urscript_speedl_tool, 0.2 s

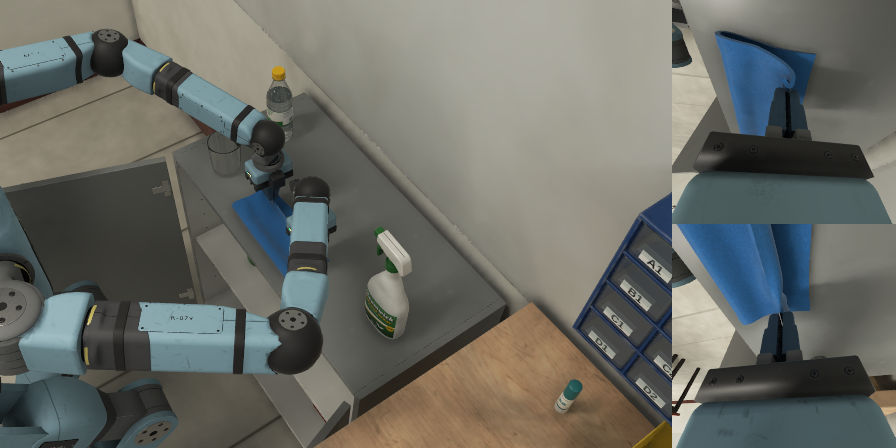R -8 1312 933, 0 100 0, 85 1 53, 3. L -106 1312 1086, 0 100 0, 85 0 53, 3. Camera 2178, 3 80 60, 100 -4 0

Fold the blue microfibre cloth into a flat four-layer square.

speedl(in_tool([0.002, 0.075, 0.100, 0.00, 0.00, 0.00]), a=5) # right
rq_move(241) # right
speedl(in_tool([0.003, 0.072, 0.100, 0.00, 0.00, 0.00]), a=5) # left
rq_move(255) # left
